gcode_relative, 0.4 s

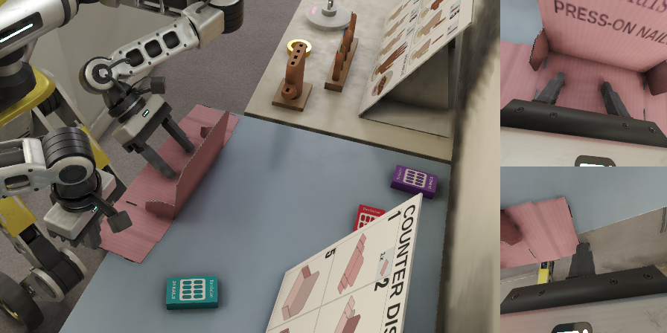R 437 -162 34, -7 2 -100, 20 -98 -3, 0. L 414 72 17, 69 15 -70, 21 -98 0, 66. Base. Camera 922 -432 753, -38 57 -73, 81 58 3

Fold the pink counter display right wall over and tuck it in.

T1 G91 G1 X1.3 Y-4.8 Z-5.5 A5.3 B1.5 C0.1 S0.3
T2 G91 G1 X0.0 Y0.0 Z0.0 A0.0 B0.0 C0.0 S66.0
